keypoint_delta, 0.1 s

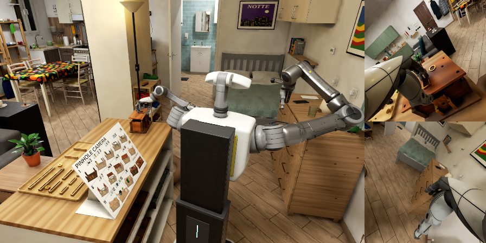R 606 482 1287, 0 100 0, 44 0 90, 104, tips 9 -10 133, 25 112 135, 7 113 135, -11 113 131. L -301 671 1605, -22 97 2, 97 22 -11, 48, tips 13 -17 134, 26 -81 136, 7 -81 136, -11 -47 60. Base. Camera 808, 0 42 91, 100 0 0

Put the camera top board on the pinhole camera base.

R500500500500500500500500500 L500503503485496499513503495t498480497i499508499m499510497r500501500 B500500500
